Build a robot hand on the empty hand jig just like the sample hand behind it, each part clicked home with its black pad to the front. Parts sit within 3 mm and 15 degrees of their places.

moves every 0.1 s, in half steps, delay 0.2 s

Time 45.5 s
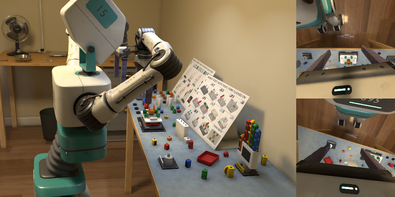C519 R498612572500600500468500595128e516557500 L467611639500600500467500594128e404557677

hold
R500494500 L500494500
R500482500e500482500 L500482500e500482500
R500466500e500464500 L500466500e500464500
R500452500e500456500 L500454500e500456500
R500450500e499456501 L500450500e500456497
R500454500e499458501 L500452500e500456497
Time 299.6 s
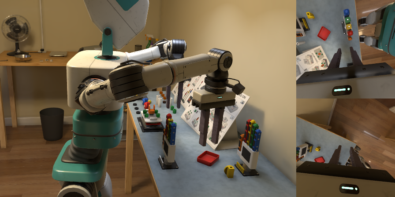C519 R551614474500600500410500456036e489555433 L533625582500600498401500490037e521574655

L516550620501508501500
L518548618500510500500
L518550618501510499500
L518550618503508500500
L518550618503508500500
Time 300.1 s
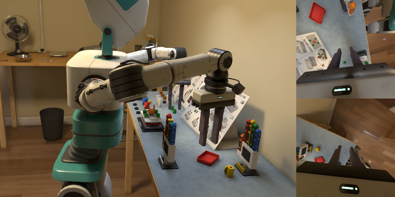C519 R551614474500600500410500456036e489555433 L538639614500600498400500499037e500584679

L519550620501510499500
L519554617501508499500
L517560606501506499500
L510572571
L505582536
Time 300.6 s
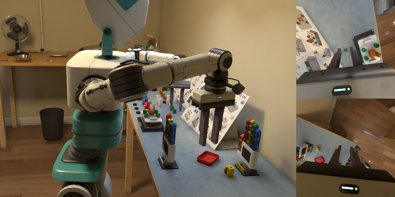C519 R551614474500600500410500456036e489555433 L543653646500600499400500506037e481589689

L504568513e501510499
L501546501e504500499
L501522499e506498497
Le501504499
L500500500500500500500
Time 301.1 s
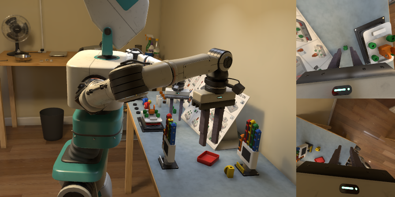C519 R551614474500600500410500456036e489555433 L544669651500600499400500506037e480591690

hold
hold
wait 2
L499510499
L499520499
L500524500501500501500
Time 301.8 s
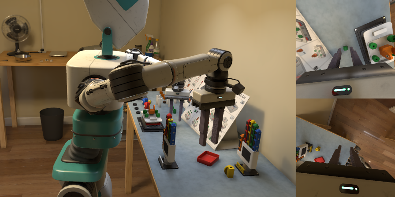C519 R551614474500600500410500456036e489555433 L544670651500600499400500506037e480592690

L501522501
L500524500
L499524499
L500514500
hold
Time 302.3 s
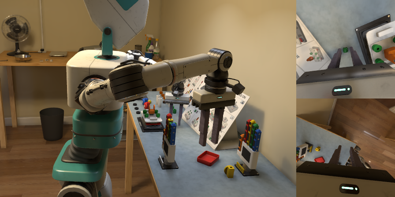C519 R551614474500600500410500456036e489555433 L544676651499600500400499506037e481593689

hold
L500500500500500500464
hold
hold
hold
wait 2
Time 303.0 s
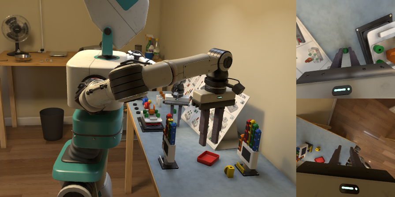C519 R551614474500600500410500456036e489555433 L544677651499600500400499506021e481594689

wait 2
L500474500
L500446500
L499418499
L499400490
L496400460500496500500
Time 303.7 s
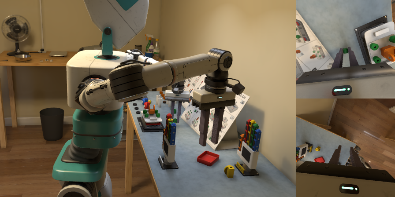C519 R551614474500600500410500456036e489555433 L544666651500600500400500506021e480591690

L490412426500494500500e536478489
L486430397501492501500e558480480
L485444384500492503500e570480467
L485452379499492501500
L484452377499492501500
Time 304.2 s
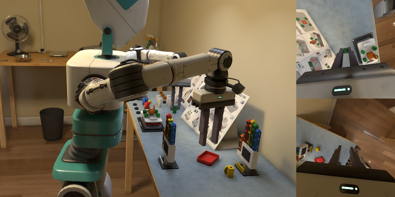C519 R551614474500600500410500456036e489555433 L541644630500600501400500501021e491586685

L484452377499492501500
L482452379499490501500
L484452380497490500500
L484452380497492500500
L485450379497492500500
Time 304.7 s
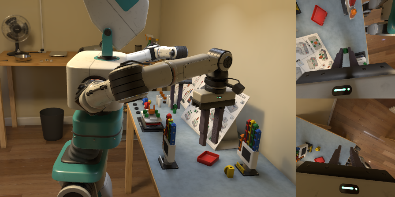C519 R551614474500600500410500456036e489556433 L536630597500600501400500492021e514578666

L484452377500490500500e555454394
L484460375500490500500e544452388
L485472376499492499500
L485490387497494500500
L487504404497496500500
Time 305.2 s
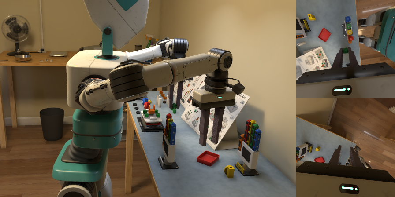C519 R551614474500600500410500456036e489555433 L531619563500600501401500484021e528566636

L491510430
L495512453
L500508479
hold
L501500501
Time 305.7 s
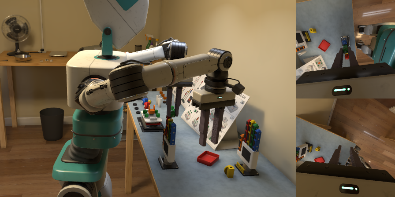C519 R551614474500600500410500456036e489555433 L529621546500600500402500482021e530565620

hold
hold
L500500500
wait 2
L500512500
L500522500
L500524500
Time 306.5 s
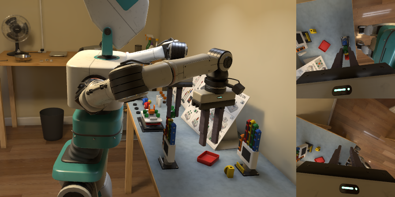C519 R551614474500600500410500456036e489555433 L529621546500600500402500482021e530566620

L500520500
L501518501
L501516501
L499514501
hold
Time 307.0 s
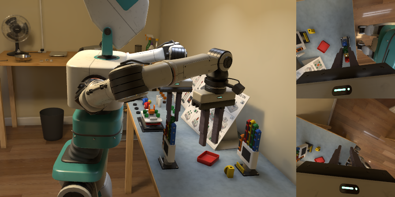C519 R551614474500600500410500456036e489555433 L529626546500600500402500482021e531568621

hold
L500508500
L500510500
L500514500
L500518500
L500518500
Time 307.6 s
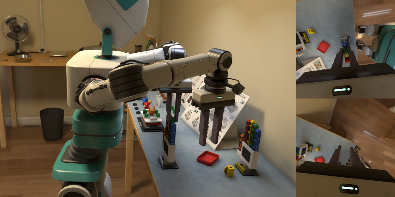C519 R551614474500600500410500456036e489555433 L529626546500600500402500482021e531569621

hold
L500516500
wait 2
L500506503
L499498501
L500496500
hold
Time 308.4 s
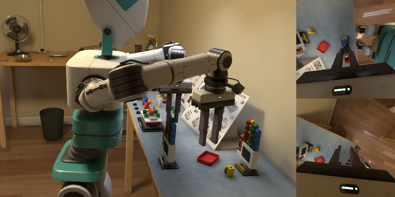C519 R551614474500600500410500456036e489555433 L529627546500600500402500482021e531569621

hold
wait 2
L500506500
L500514500
L499516501
hold
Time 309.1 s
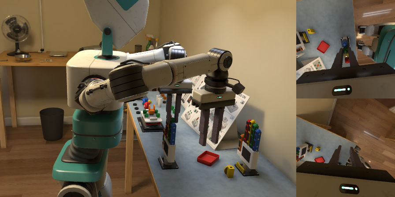C519 R551613474500600500410500456036e489555433 L529627546500600500402500482021e531569621

L500508500
L500504500501500501515
L500502500
L500500500
hold
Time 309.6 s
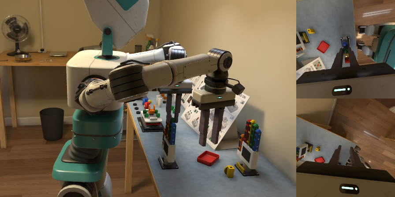C519 R551614474500600500410500456036e489555433 L529627546500600500402500482027e531569620

hold
hold
L498476507
L498456518500498500500
L494462554
L490482590500496500500
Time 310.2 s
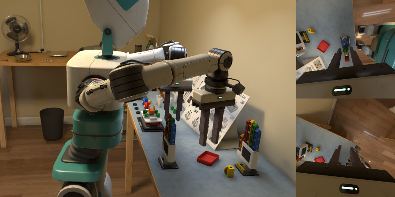C519 R551614474500600500410500456036e489555433 L529622548500600500402500481036e530567622

L490502614500494500500
L486518625500494500500
L486526628501496501500
L486528628501496501500e439526620
L483530628501494501500
